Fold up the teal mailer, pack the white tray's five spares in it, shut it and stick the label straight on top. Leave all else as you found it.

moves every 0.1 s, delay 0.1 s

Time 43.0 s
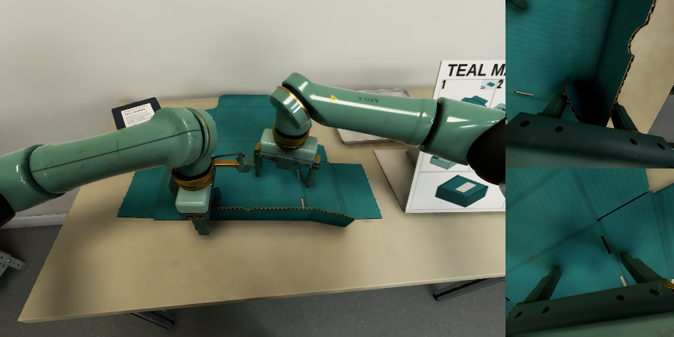C550 R517613337503600499597497474110e581551303 L473609313500600500502500400080e403564293 E500550

L478475503
L478471499e481479495
L477467497499499500500
L482469500499492500500
L487473504499486501500
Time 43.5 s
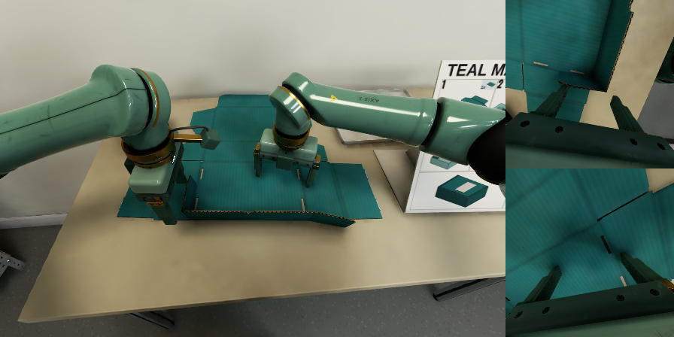C550 R517613337503600500597497474110e581551303 L461593313501600500504500400080e393551290 E500550

L493484505499490501500
L498495503
L500500501500499500500
hold
hold
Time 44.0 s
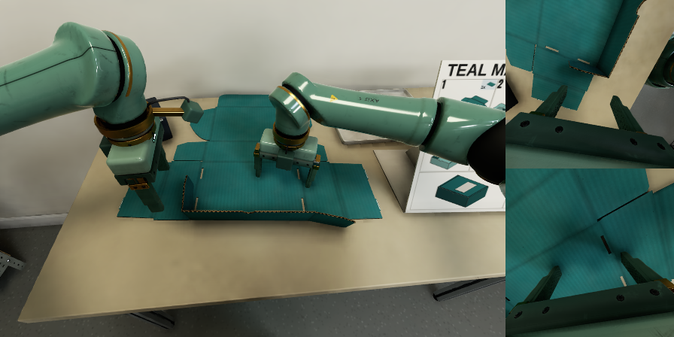C550 R517613337503600499597497474110e581551303 L458587314500600500516500401080e392546290 E500550

L500501505500497500490
L499502510500493500500
L499503515499488500500
L498503518499485500500
L498503520500484499500
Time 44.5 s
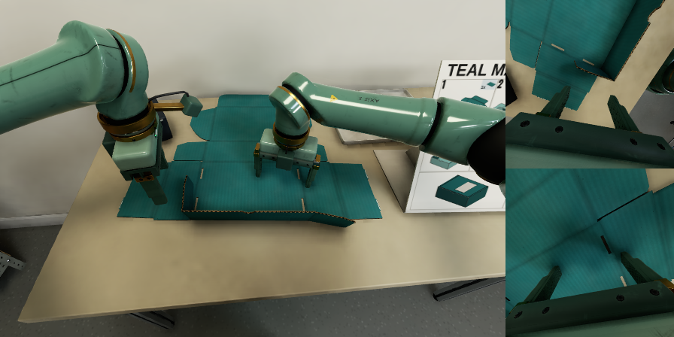C550 R517613337503600500597497474110e581551303 L457588318500600499526499404070e392546290 E500550

L499502520500483499500e505503502
L499503520500483500500
L498503521500483500500
L497503521500484499500
L498502521500484499500
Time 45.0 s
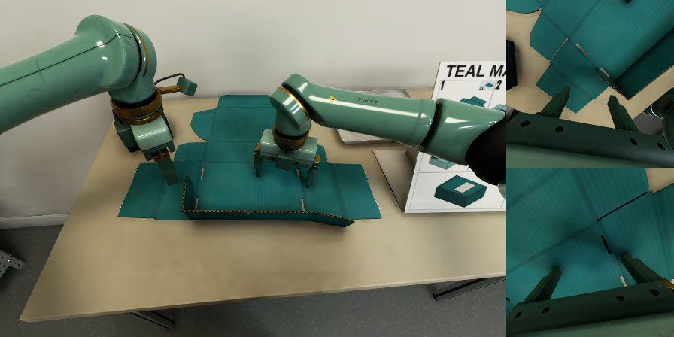C550 R517613338503600500597497474110e581552303 L456590328501600499555498417070e395547292 E500550

L499503520500483499500
L499503520500483500500
L498503520500484500500
L498504520500484499500
L498505520500483499500
